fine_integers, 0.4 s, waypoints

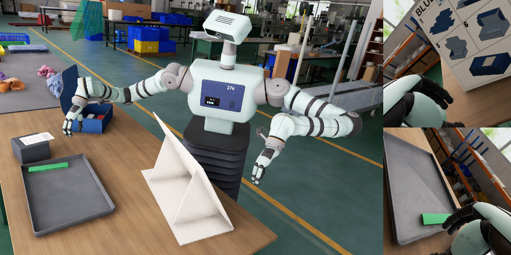R 351 -572 919, 0 0 -100, 98 -18 0, 42, tips 12 12 105, 18 66 105, 3 67 105. L 461 192 942, 0 0 -100, -93 38 0, 32, tips 12 -17 104, 18 -61 105, 4 -62 105. Base. Camera 1299 93 1462, -90 -16 -40, -22 97 10
35080,-57231,91883,-24088,-20105,18,4175,1229,1224,10456,1758,6649,10530,311,6670,10535,46095,19174,94200,-17539,26030,-3,3190,1245,-1708,10432,1751,-6144,10482,364,-6172,10493,0,0,0

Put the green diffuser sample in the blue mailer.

42417,-57633,90713,-18702,-25253,-15,4181,1194,1168,10454,1755,6652,10527,315,6683,10529,46112,19201,94157,-17537,26026,-21,3179,1261,-1732,10436,1747,-6170,10476,368,-6178,10489,-3,-2,1
